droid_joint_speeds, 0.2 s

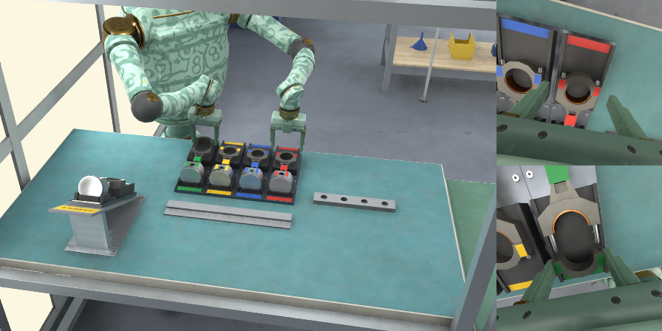R joints 74 20 -108 126 92 -99 11, 246 -55 61, -3 -3 -100, -76 -65 4, 71. L joints 69 24 -78 84 101 -107 -138, 497 111 92, 1 -1 -100, 77 64 0, 88. Torso joints 398. Base. Camera 1663 -1069 1152, -62 54 -57, 65 76 1

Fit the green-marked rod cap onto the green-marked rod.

[-0.01, 0.01, 0.00, -0.02, -0.02, 0.01, -0.03, 0.50, 0.00, 0.00, 0.00, 0.00, 0.00, 0.00, 0.00, 0.20, 0.000, 0.000, 0.000, 0.00]
